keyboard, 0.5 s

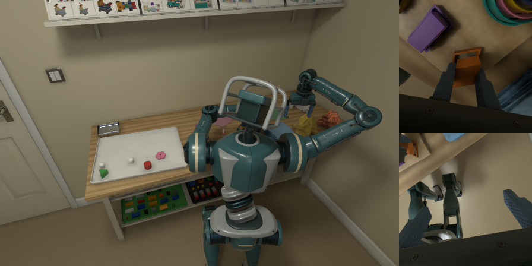R 502 620 1008, 0 100 0, 100 0 -1, 110. L 345 844 1129, 0 100 0, 69 0 72, 29. Base. Camera 909, -1 59 81, 100 1 0

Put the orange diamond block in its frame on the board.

L> a2 f13 s2 x5
